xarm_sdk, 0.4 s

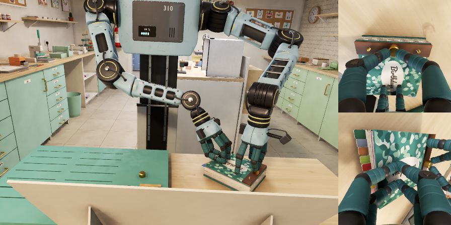R 384 239 47, 39 51 -77, 47 61 64, 0, tips 18 0 127, 19 7 132, -19 8 133, -19 1 128. L 448 308 65, 0 0 -100, 78 -63 0, 6, tips 19 9 129, 19 -14 131, -19 -56 131, -19 56 131. Base. Camera 1062 39 441, -94 2 -33, 0 100 4
right.set_servo_cartesian([384.2, 239.3, 46.7, 140.2, 0.2, 142.4])
right.set_gripper_position(0)
right.move_thumb(18.2, -0.3, 127.0)
right.move_index(18.6, 7.3, 132.4)
right.move_middle(-18.6, 8.4, 132.9)
right.move_ring(-18.6, 0.6, 127.9)
left.set_servo_cartesian([447.6, 307.8, 64.8, 179.8, -0.1, 51.1])
left.set_gripper_position(49)
left.move_thumb(18.6, 8.6, 129.2)
left.move_index(18.6, -14.1, 131.0)
left.move_middle(-18.6, -56.0, 131.2)
left.move_ring(-18.6, 55.6, 131.1)
base.move(0.0, 0.0, 0.0)

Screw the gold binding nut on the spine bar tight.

right.set_servo_cartesian([385.3, 239.1, 44.1, 140.4, 0.1, 142.3])
right.set_gripper_position(2)
right.move_thumb(18.4, 16.0, 117.2)
right.move_index(18.6, -29.1, 105.2)
right.move_middle(-18.6, -29.3, 104.6)
right.move_ring(-18.6, 27.8, 107.6)
left.set_servo_cartesian([440.0, 322.0, 60.1, 179.6, 0.4, 5.4])
left.set_gripper_position(157)
left.move_thumb(18.6, 20.5, 133.0)
left.move_index(18.6, -13.1, 131.1)
left.move_middle(-18.6, -56.0, 131.5)
left.move_ring(-18.6, 55.1, 131.2)
base.move(0.1, 0.1, 0.0)
